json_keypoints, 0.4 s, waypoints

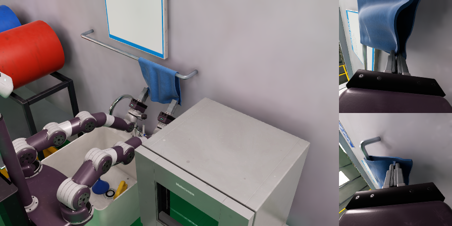R 764 -129 1277, 70 3 71, 71 3 -70, 3. L 766 75 1266, 71 -4 70, 70 -4 -71, 8. Camera -392 -1087 2308, 61 53 -59, 65 -76 -1
{"right": {"points": [680.1, -132.7, 1191.5, 756.0, -129.8, 1285.1, 772.2, -129.2, 1269.2]}, "left": {"points": [680.3, 79.2, 1182.1, 775.2, 74.4, 1256.6, 755.9, 75.3, 1276.2]}}

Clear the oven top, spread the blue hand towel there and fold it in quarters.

{"right": {"points": [603.0, -140.4, 1212.5, 689.1, -134.8, 1296.5, 701.8, -134.0, 1281.0]}, "left": {"points": [603.8, 92.4, 1206.2, 705.1, 79.9, 1270.8, 687.6, 82.0, 1292.6]}}
